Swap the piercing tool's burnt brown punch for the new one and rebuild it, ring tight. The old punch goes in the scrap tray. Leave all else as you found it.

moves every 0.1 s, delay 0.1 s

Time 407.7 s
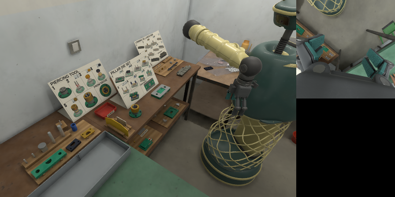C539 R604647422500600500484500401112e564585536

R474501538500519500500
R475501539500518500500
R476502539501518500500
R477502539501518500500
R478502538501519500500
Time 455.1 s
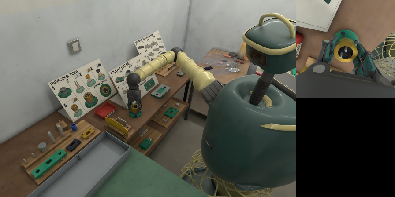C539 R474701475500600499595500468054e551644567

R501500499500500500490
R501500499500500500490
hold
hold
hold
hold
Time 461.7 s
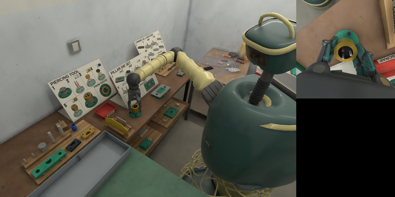C539 R474701475500600500404500471054e551644567

R501495499500466500500
R501495499500466500500
R501495499500466500500
R501495500500466500500
R501495500500467500500
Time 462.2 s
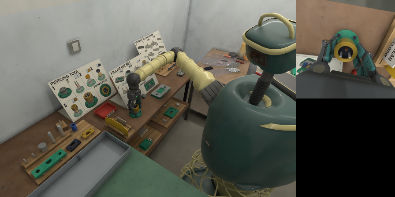C539 R474701475500600500440500420054e551644567

R501495499500466500500
R501495499500466500500
R501495499500466500500
R501495499500466500500
R501495499500466500500
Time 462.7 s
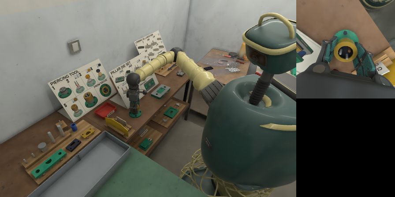C539 R474701475500600500491500400054e551644567

R501495499500467500500
R501495499500471500500
R501495499500475500500
R501495499500480500500
R501496499500486500500
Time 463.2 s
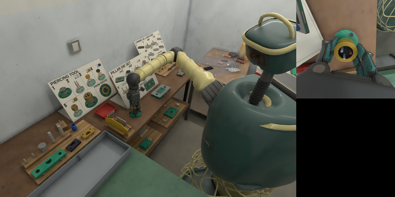C539 R474700475500600500547500411054e551644567

R501496499500493500500
hold
hold
R501498499
R501499499500500500520
hold
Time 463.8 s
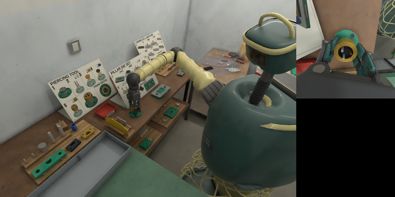C539 R474700475500600500552500415054e551644567

hold
R500500500
R500501500500501500500
R500500500500506500500
R501499499500513500500
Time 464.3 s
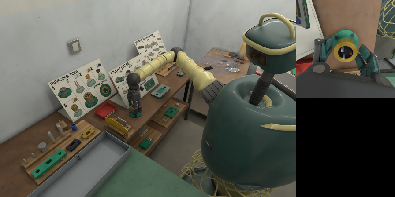C539 R474701475500600500551500414074e551644567

R501499499500521500500
R500500500500528500500
R500500500500536500500
R500499499500543500500
R501499499500547500500
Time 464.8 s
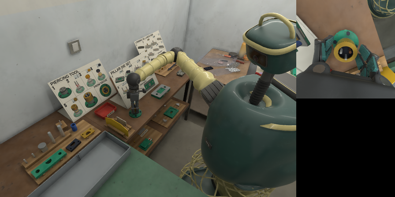C539 R474701475500600500501500400074e551644567

R501500499500550500500
R500500500500551500500
R500499500500551500500
R500499500500551500500
R500499499500551500500
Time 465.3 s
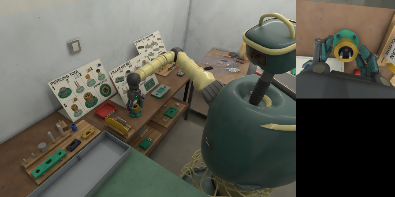C539 R474700475500600500415500448074e552644567

R500500499500551500500
R500500499500550500500
R501499499500551500500
R501499500500551500500
R500499500500551500500
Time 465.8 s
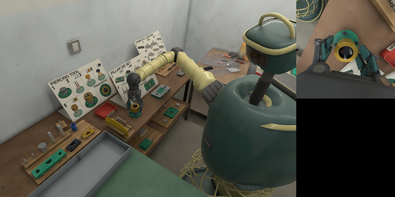C539 R474700475500600500405500531074e551644567

R500500499500551500500
R500500499500551500500
R500499499500551500500
R500499500500551500500
R500499500500551500500
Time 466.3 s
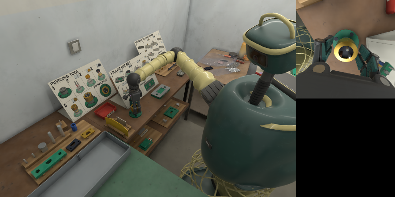C539 R474700475500600500471500596074e551644567

R500500499500551500500
R501500499500551500500
R501499499500551500500
R500499500500551500500
R500499500500551500500
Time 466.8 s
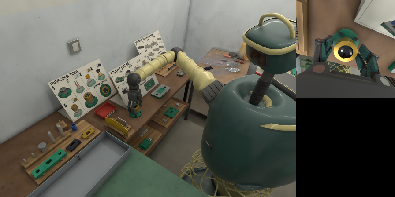C539 R474700475500600500562500579074e551644567

R500500499500551500500
R500500499500548500500
R500500499500545500500
R500499500500539500500
R501499500500532499500
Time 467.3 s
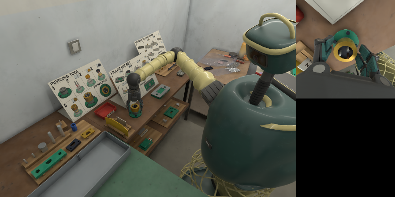C539 R474701475500600500600500495074e552644567

R501499499500524499500
R500500499500517500500
R500500499500509500500
R500500500500503500500
hold
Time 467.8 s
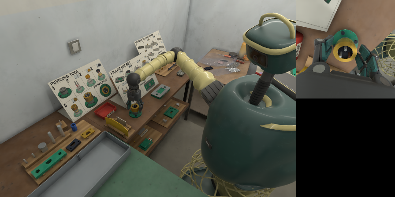C539 R474701475500600499595499468074e551644567

R500499499500500500460
R501499499500500500460
R501499500500500500460
R500500500500500500460
R501500499500499500490
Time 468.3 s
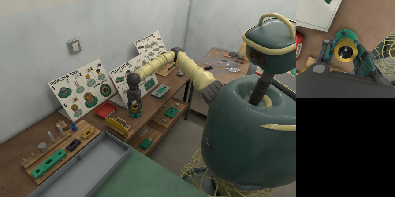C539 R474700475500600499595500467055e551644567

R501500499500499500490
R501500500500500500490
hold
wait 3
R501497499500495500500
R501495500500490500500
